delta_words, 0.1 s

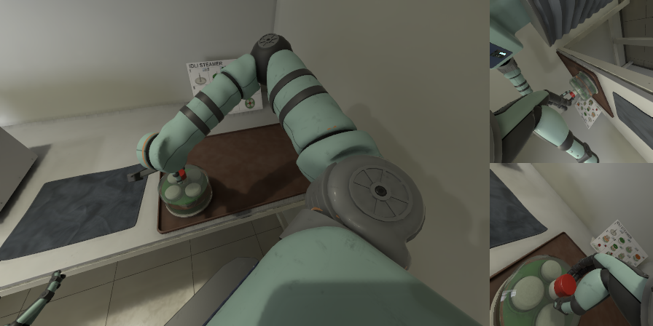R -201 402 324, 0 100 -1, -30 1 95, 41, tips 13 13 104, 18 67 105, 3 67 105. L -418 401 35, -34 21 91, -94 0 -35, 81, tips 13 10 103, 18 -89 104, 3 -90 105. Base. Head -44 47. Camera 1541, 1 73 68, 100 -1 0

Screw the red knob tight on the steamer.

R away 1 ccw 22 open 5t500497500i500503499m500502500 L right 0t500500500i500500500m500500500 B500500500
